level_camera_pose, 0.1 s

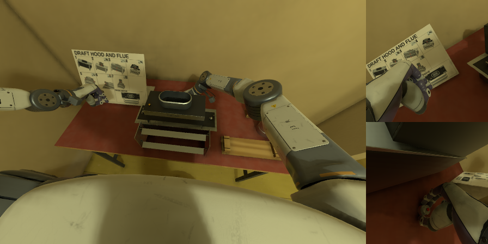R 23 610 502, -8 98 19, -92 0 -39, 25, tips 15 25 124, 24 65 126, 6 66 125, -10 40 66, -22 39 60. L -374 444 401, 22 95 22, -16 26 -95, 0, tips 21 -44 80, 17 -48 125, 6 -44 74, -10 -40 66, -22 -39 59. Base. Camera 627, 0 84 53, 100 0 0
R506652376492598519408500461025t500500500i500500500m500500500r500500500l500500500 L407611350522595522484526405000t500500500i500500500m500500500r500500500l500500500 B500500500

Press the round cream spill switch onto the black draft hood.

R506653376492598519408500461017t500505500i500494500m501495500r500501500 Li500499501
